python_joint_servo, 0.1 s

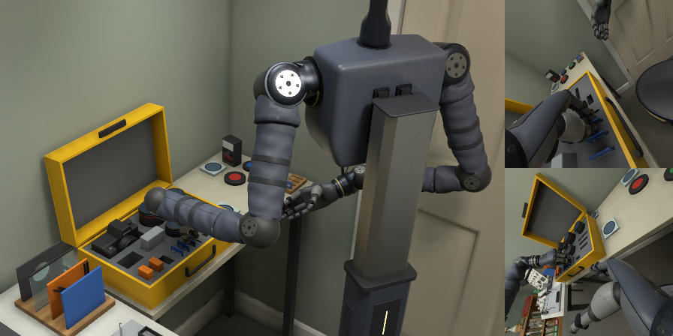R joints -18 20 -45 105 72 -37 27, 174 112 161, -51 86 -9, 78 42 -46, 96, tips 15 -12 123, 21 106 124, 4 106 125, -13 107 122, -28 104 102. L joints -35 17 40 103 74 -81 -95, 221 409 95, 8 -1 -100, -56 83 -6, 0, tips 15 -39 124, 24 -54 126, 6 -54 125, -10 -43 56, -22 -42 51. Torso joints 879. Base. Camera -1264 837 1290, 79 -32 -53, -36 -93 3
right.servo_j([-0.318, 0.350, -0.781, 1.835, 1.264, -0.652, 0.472])
right.gripper.move(0.096)
right.move_thumb(0.015, -0.012, 0.123)
right.move_index(0.021, 0.106, 0.124)
right.move_middle(0.004, 0.106, 0.125)
right.move_ring(-0.013, 0.107, 0.122)
right.move_little(-0.028, 0.104, 0.102)
left.servo_j([-0.602, 0.296, 0.690, 1.790, 1.289, -1.421, -1.650])
left.gripper.move(0.000)
left.move_thumb(0.015, -0.039, 0.124)
left.move_index(0.024, -0.054, 0.126)
left.move_middle(0.006, -0.054, 0.125)
left.move_ring(-0.010, -0.043, 0.056)
left.move_little(-0.022, -0.042, 0.051)
torso.move(0.879)
base.move(0.000, 0.000, 0.000)

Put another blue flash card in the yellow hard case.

right.servo_j([-0.318, 0.350, -0.781, 1.835, 1.263, -0.653, 0.473])
left.servo_j([-0.602, 0.297, 0.690, 1.791, 1.289, -1.422, -1.649])
left.gripper.move(0.005)
left.move_thumb(0.015, -0.036, 0.124)
left.move_index(0.025, -0.057, 0.126)
left.move_middle(0.007, -0.058, 0.125)
left.move_ring(-0.011, -0.043, 0.055)
